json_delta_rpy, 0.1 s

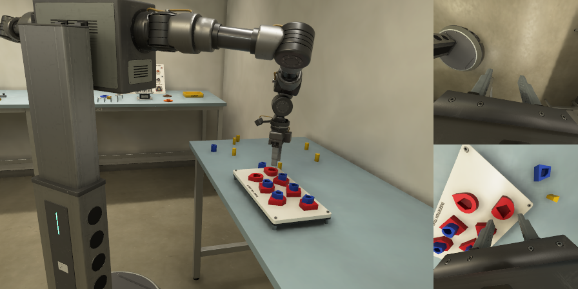R 329 -571 942, 0 0 -100, 100 6 0, 51. L 344 479 1005, 0 0 -100, 84 54 0, 56. Base. Camera -783 -839 1357, 86 40 -31, 43 -90 4

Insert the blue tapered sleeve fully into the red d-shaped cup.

{"right": {"position": {"x": 18.1, "y": 14.0, "z": -2.8}, "rotation": {"roll": 0.2, "pitch": 0.1, "yaw": -1.1}}}
